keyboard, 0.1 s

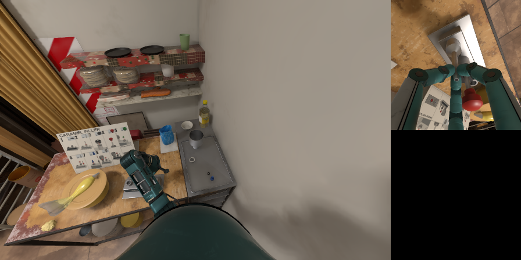R -244 710 307, -17 99 -1, -76 -14 -63, 6, tips 0 -10 152, 9 5 151, -11 6 152. Base. Head 0 48. Camera 1733, 0 74 67, 100 0 0

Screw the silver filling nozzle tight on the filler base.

> i1 q6 thumb 0 -3 1 index 3 1 1 middle -3 2 1
